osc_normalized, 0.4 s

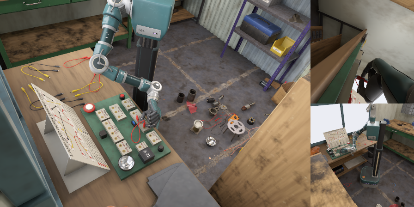R 516 117 846, 83 -48 -27, 52 85 8, 1, tips 18 35 106, 19 56 108, 6 46 62, -10 43 55, -22 42 50. Base. Camera 1211 182 1791, -67 -3 -74, -19 97 14

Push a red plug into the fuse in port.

[0.001, 0.002, -0.001, 0.000, 0.000, 0.000, 1.00, -0.006, 0.016, -0.007, 0.000, -0.019, -0.007, 0.000, 0.000, 0.000, 0.000, 0.000, 0.000, 0.000, 0.000, 0.000, 0.000, 0.000, 0.000]
